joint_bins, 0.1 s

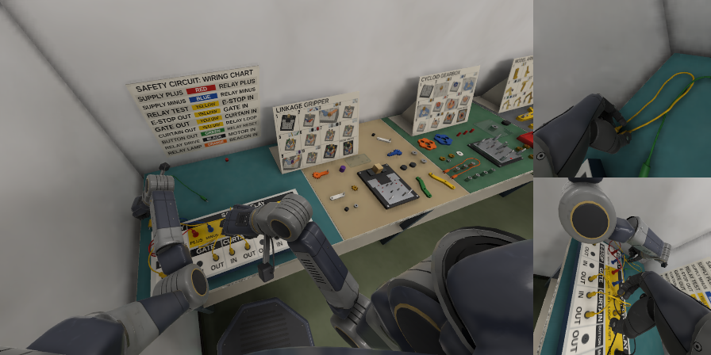R joints -13 4 -21 126 13 -90 -33, 335 13 177, 21 -4 -98, 36 93 4, 43, tips 15 18 125, 24 76 125, 7 76 125, -10 40 66, -21 39 60. L joints -17 31 34 67 -50 -75 73, 551 343 35, 8 -1 -100, -16 -99 -1, 5, tips 15 -33 124, 16 -62 126, 6 -43 74, -10 -40 66, -22 -39 60. Torso joints 703. Base. Head -11 52. Camera 107 -14 708, 61 -12 -78, -19 -98 0

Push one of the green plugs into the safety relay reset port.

128 128 128 128 128 128 128 115 128 128 128 128 128 128 128 128 128 128 128 128 128 128 128 128 128 128 127 128 129 128 12 128 128 128 128 128 128 128 128 128 128 128 128 128 128 128 128 128 128 128 128 128
